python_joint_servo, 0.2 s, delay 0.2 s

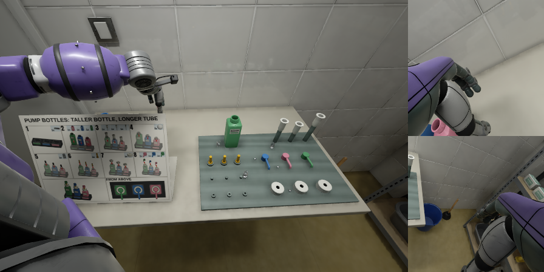R joints 94 83 -37 109 -96 90 -157, 438 -399 408, 0 0 -100, 100 0 0, 96, tips 15 -12 123, 21 106 124, 4 106 125, -13 107 122. L joints 112 90 -99 113 49 -72 83, 438 486 189, 3 -1 -100, -64 -77 -1, 51, tips 15 -14 124, 24 -80 125, 7 -80 125, -10 -40 66. Torso joints 465. Base. Head 37 46. Camera 135 49 554, 56 42 -72, 60 -80 0
right.servo_j([1.645, 1.450, -0.645, 1.902, -1.673, 1.579, -2.740])
right.gripper.move(0.096)
right.move_thumb(0.015, -0.012, 0.123)
right.move_index(0.021, 0.106, 0.124)
right.move_middle(0.004, 0.106, 0.125)
right.move_ring(-0.013, 0.107, 0.122)
left.servo_j([1.952, 1.569, -1.733, 1.980, 0.849, -1.264, 1.455])
left.gripper.move(0.051)
left.move_thumb(0.015, -0.014, 0.124)
left.move_index(0.024, -0.080, 0.125)
left.move_middle(0.007, -0.080, 0.125)
left.move_ring(-0.010, -0.040, 0.066)
torso.move(0.465)
base.move(0.000, 0.000, 0.000)
head.move(0.648, 0.797)

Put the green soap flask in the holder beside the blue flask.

right.servo_j([1.642, 1.453, -0.646, 1.902, -1.671, 1.575, -2.740])
left.servo_j([1.995, 1.279, -1.749, 1.943, 0.874, -1.442, 1.643])
left.move_ring(-0.010, -0.041, 0.065)
